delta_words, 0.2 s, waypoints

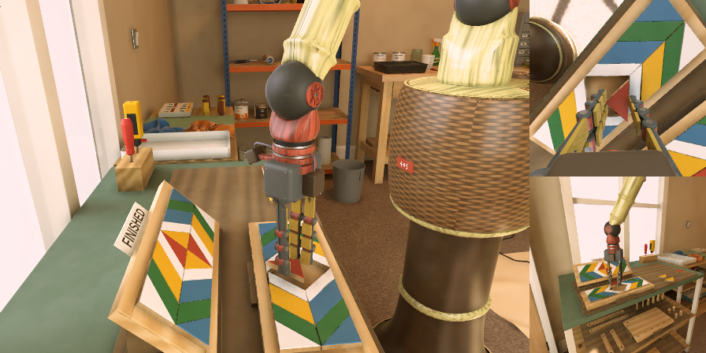R 42 372 574, 0 100 1, -62 1 -79, 35. Base. Camera 445, 0 37 93, 100 1 0

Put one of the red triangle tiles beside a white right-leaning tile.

R down 2 near 3 ccw 1 close 6 B500500500
